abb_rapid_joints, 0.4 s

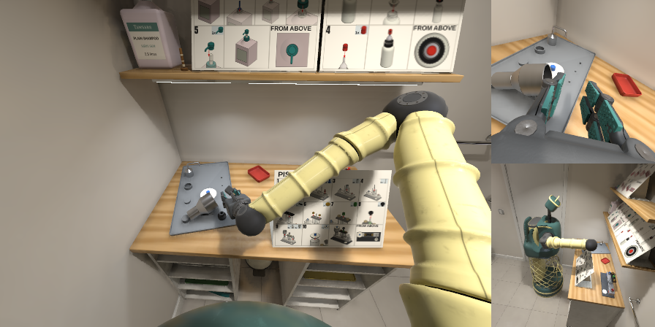R joints 112 22 55 140 18 74 118, 594 79 117, 79 37 -49, 42 -91 0, 39. Torso joints 629. Base. Camera 137 2 641, 79 2 -61, 3 -100 0
MoveAbsJ [111.8,22.2,54.9,139.7,18.0,73.6,117.9], vmax, fine, tool0;
g_MoveTo 39.3;
Set_torso [629.4];
Set_base [0.0,0.0,0.0];

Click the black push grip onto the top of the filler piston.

MoveAbsJ [106.1,23.0,50.5,141.3,-1.1,69.0,116.7], vmax, fine, tool0;
